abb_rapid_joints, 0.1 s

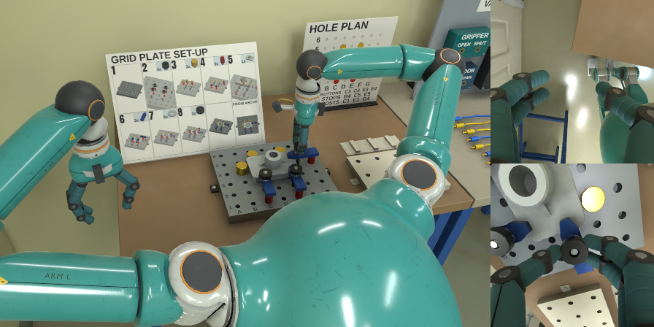R joints 132 85 -89 122 -69 87 -84, 424 -223 94, 0 0 -100, 84 -54 0, 23, tips 0 -20 145, 12 20 146, -12 20 147. L joints 137 104 -74 128 -56 105 -38, 340 299 188, 0 0 -100, -10 -99 0, 54, tips 0 36 145, 12 -34 146, -12 -35 146. Torso joints 380. Base. Camera -269 360 787, 65 -39 -65, -49 -87 3
T_ROB_R: MoveAbsJ [132.0,85.0,-88.7,121.9,-68.9,86.9,-83.8], vmax, fine, tool0;
T_ROB_R: g_MoveTo 22.9;
T_ROB_R: Set_thumb [0.0,-19.7,144.7];
T_ROB_R: Set_index [11.5,20.4,145.7];
T_ROB_R: Set_middle [-11.5,20.3,146.6];
T_ROB_L: MoveAbsJ [136.8,104.2,-74.1,127.8,-55.7,104.6,-37.5], vmax, fine, tool0;
T_ROB_L: g_MoveTo 53.6;
T_ROB_L: Set_thumb [0.0,36.2,145.4];
T_ROB_L: Set_index [11.5,-34.1,146.2];
T_ROB_L: Set_middle [-11.5,-35.0,146.4];
Set_torso [379.5];
Set_base [0.0,0.0,0.0];

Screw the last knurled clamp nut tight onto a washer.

T_ROB_R: MoveAbsJ [134.2,85.0,-91.3,121.9,-68.4,86.0,-56.7], vmax, fine, tool0;
T_ROB_R: g_MoveTo 8.4;
T_ROB_R: Set_thumb [0.0,7.5,131.5];
T_ROB_R: Set_index [11.5,-0.8,137.8];
T_ROB_R: Set_middle [-11.5,-3.9,136.4];
T_ROB_L: MoveAbsJ [136.8,104.2,-74.1,127.9,-55.7,104.6,-37.5], vmax, fine, tool0;
T_ROB_L: g_MoveTo 53.9;
T_ROB_L: Set_thumb [0.0,36.8,145.3];
T_ROB_L: Set_index [11.5,-34.4,146.2];
T_ROB_L: Set_middle [-11.5,-35.6,146.4];
Set_base [-0.1,0.0,0.0];
